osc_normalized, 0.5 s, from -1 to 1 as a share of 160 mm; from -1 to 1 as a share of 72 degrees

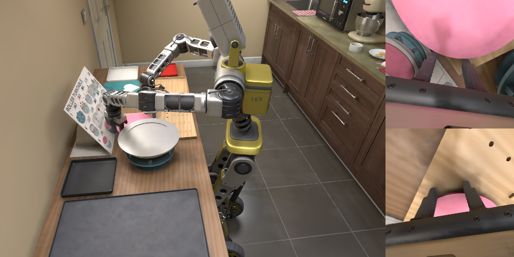R 461 -120 38, 2 2 -100, -86 51 0, 50. L 572 67 39, -1 -2 -100, -86 51 0, 50. Base. Camera 64 1137 921, 10 -79 -60, -99 -13 0

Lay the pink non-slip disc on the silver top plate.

[0.012, 0.022, 0.001, 0.000, 0.000, 0.000, 0.10, -0.018, -0.023, -0.001, 0.000, 0.000, 0.000, 0.10, 0.000, 0.000, 0.000]
